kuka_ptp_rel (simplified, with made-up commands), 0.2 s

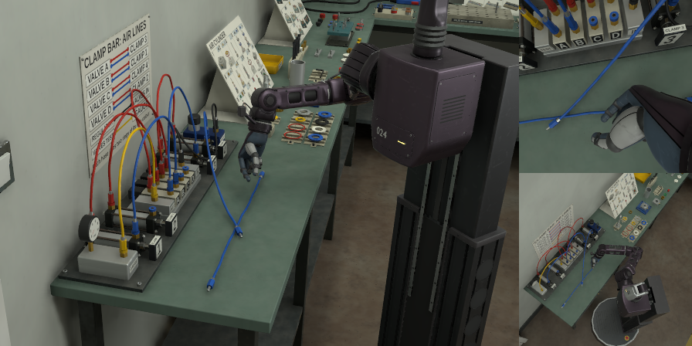R joints -55 39 49 120 76 -73 81, 227 -383 99, 29 75 -59, 18 -65 -74, 10, tips 12 23 105, 12 55 105, 6 36 62, -8 34 56, -18 33 50. Torso joints 771. Base. Camera 1131 990 924, -50 -74 -45, -84 55 3

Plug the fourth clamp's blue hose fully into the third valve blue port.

PTP_REL {A1 5.34, A2 11.60, A3 -11.86, A4 -6.81, A5 8.67, A6 2.32, A7 2.14}
